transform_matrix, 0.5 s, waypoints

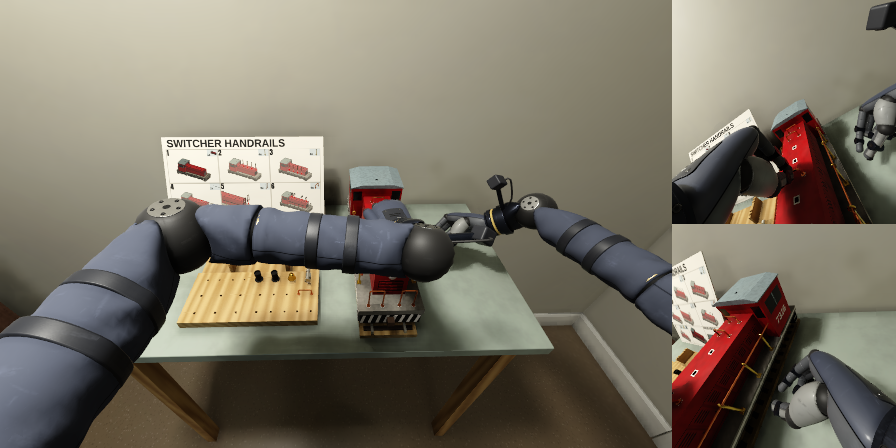R 614 -240 888, -30 75 -59, 95 14 -29, 4, tips 15 32 125, 16 60 125, 6 43 74, -10 40 66, -21 39 59. L 554 -118 979, 41 0 -91, -90 -14 -40, 0, tips 15 -42 124, 17 -50 125, 7 -44 67, -10 -41 59, -22 -40 54. Base. Camera 133 -2 1373, 76 -2 -65, -2 -100 0
right matrix: 0.133 0.945 -0.297 0.614 0.646 0.145 0.749 -0.240 0.751 -0.292 -0.592 0.888; gripper: 0.004; thumb: 0.015 0.032 0.125; index: 0.016 0.060 0.125; middle: 0.006 0.043 0.074; ring: -0.010 0.040 0.066; little: -0.021 0.039 0.059
left matrix: 0.125 -0.904 0.408 0.554 -0.991 -0.136 0.003 -0.118 0.053 -0.405 -0.913 0.979; gripper: 0.000; thumb: 0.015 -0.042 0.124; index: 0.017 -0.050 0.125; middle: 0.007 -0.044 0.067; ring: -0.010 -0.041 0.059; little: -0.022 -0.040 0.054
base: 0.000 0.000 0.000

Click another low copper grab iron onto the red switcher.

right matrix: 0.129 0.947 -0.295 0.615 0.649 0.144 0.747 -0.240 0.750 -0.288 -0.596 0.888; gripper: 0.005; thumb: 0.015 0.032 0.124; index: 0.015 0.060 0.125; middle: 0.006 0.044 0.074; ring: -0.010 0.040 0.067
left matrix: 0.125 -0.907 0.402 0.553 -0.991 -0.134 0.006 -0.117 0.049 -0.399 -0.916 0.982; thumb: 0.016 -0.047 0.122; index: 0.018 -0.044 0.123; little: -0.021 -0.040 0.054
